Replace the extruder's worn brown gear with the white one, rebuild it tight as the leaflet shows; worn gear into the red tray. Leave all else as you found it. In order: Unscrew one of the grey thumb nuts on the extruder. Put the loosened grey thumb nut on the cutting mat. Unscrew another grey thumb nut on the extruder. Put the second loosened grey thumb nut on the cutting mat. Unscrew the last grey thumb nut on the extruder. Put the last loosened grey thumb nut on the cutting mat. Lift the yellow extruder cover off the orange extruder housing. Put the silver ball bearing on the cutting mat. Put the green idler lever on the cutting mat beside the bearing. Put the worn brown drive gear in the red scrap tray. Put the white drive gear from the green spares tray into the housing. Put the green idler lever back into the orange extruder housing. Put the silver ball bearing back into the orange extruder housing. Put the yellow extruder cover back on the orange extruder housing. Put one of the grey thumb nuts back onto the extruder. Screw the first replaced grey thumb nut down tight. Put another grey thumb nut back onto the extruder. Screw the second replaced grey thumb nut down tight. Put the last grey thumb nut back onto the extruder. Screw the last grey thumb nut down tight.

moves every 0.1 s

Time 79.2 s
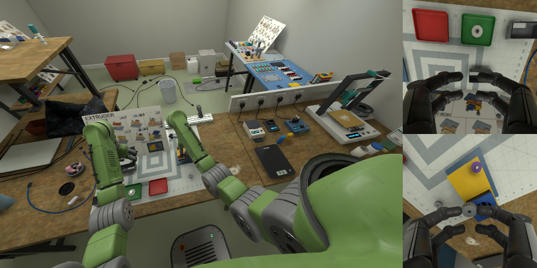C551 R482672355518598495527500596023t518480630i518518631m482516630r482485630e513628296 L402665333500600500404500473022t518519631i518481630m482481630r482518630e431625265

R501499500500494500500t500501499i500497498m500497498r500502498
R502499501500486500500t500505498i500493496m500495497r500505497
R501499503500468500500t500506497i500491495m500493496r500507496
R501499505500452500500t500505498i500492496m500495498
R499499506500443500500t500507498i500490496m500495498r500505498
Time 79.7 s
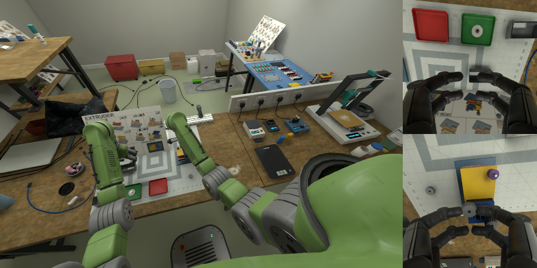C551 R482672357519598505474500597020t518481630i518517630m482509627r482491626e514630294 L402665333500600500404500473022t518519631i518481630m482481630r482518630e431625264

R497499506500441500500i500489496m500496499r500504499
R496499506500441500500
R495499504500442501500i500489495
R494499503500441501500
R493499502500441500500
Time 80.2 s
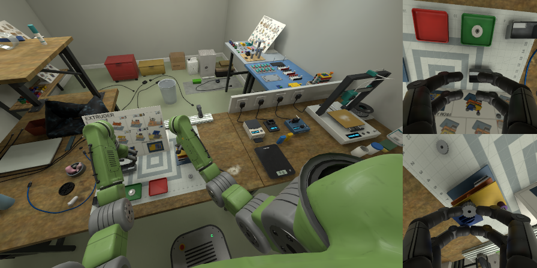C551 R478672361504598518403500524019t518482630i518517631m482507626r482493626e518633289 L402665333500600500404500473022t518519631i518481630m482481630r482518630e431625265

R493499500501442500500
R493499498501442500500t501505497i500491496m500500501r500500501
R493499496500441500500m500501501r500499501
R494500495500441500500
R495499493500441501500t500504498i500492497
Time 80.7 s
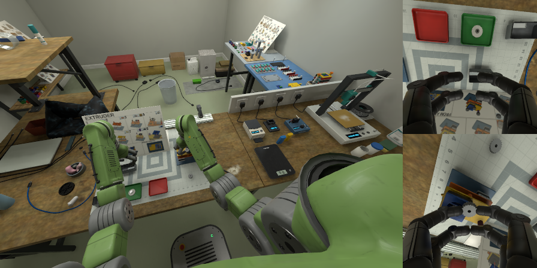C551 R473672360486598513432500426019t519482630i518517631m482508627r482492627e521633288 L402665333500600500404500473022t518519631i518481630m482481630r482518630e431625265

R497499492500441501500i500493497m500501500r500499500
R499500491500442500500
R500499491500442500500i500492496
R502499491500441500500i500491496
R503499492500441500500t500505498m500499500r500501500
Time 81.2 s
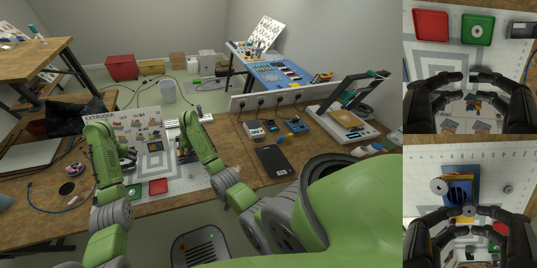C551 R473672355482598494531500405020t519482630i518517631m482509627r482492627e521628292 L402665333500600500404500473022t518519631i518481630m482481630r482518630e431625265

R505499492500441500500t500505497i500490495m500498499r500502499
R507498493500441500500
R507498495500441500500
R508498496500441500500
R509498498500441500500i501491496m500501500r500500501
